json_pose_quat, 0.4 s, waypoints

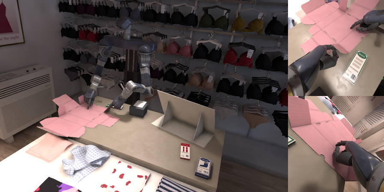R 501 -72 -1, 19 -2 -98, 96 22 18, 0, tips 33 78 94, 29 110 121, 5 41 64, -9 37 59, -22 37 55. L 469 171 46, -43 -30 -85, -87 41 29, 0, tips 32 -78 95, 31 -111 121, 5 -40 64, -10 -37 59, -22 -38 55. Base. Camera 1716 939 820, -84 -36 -41, -42 90 7
{"right": {"position": [0.501, -0.072, -0.001], "rotation": [0.080, 0.622, 0.778, 0.051], "gripper": 0.000, "thumb": [0.033, 0.078, 0.094], "index": [0.029, 0.110, 0.121], "middle": [0.005, 0.041, 0.064], "ring": [-0.009, 0.037, 0.059], "little": [-0.022, 0.037, 0.055]}, "left": {"position": [0.469, 0.171, 0.046], "rotation": [0.270, 0.545, -0.794, 0.001], "gripper": 0.000, "thumb": [0.032, -0.078, 0.095], "index": [0.031, -0.111, 0.121], "middle": [0.005, -0.040, 0.064], "ring": [-0.010, -0.037, 0.059], "little": [-0.022, -0.038, 0.055]}, "base": [0.000, 0.000, 0.000]}

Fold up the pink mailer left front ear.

{"right": {"position": [0.499, -0.071, -0.009], "rotation": [0.069, 0.619, 0.782, 0.033], "thumb": [0.033, 0.078, 0.095], "index": [0.031, 0.100, 0.124], "middle": [0.005, 0.040, 0.065]}, "left": {"position": [0.472, 0.135, 0.057], "rotation": [0.222, 0.529, -0.818, -0.033], "thumb": [0.033, -0.079, 0.095], "index": [0.030, -0.109, 0.122], "middle": [0.005, -0.041, 0.065], "ring": [-0.010, -0.038, 0.059]}}
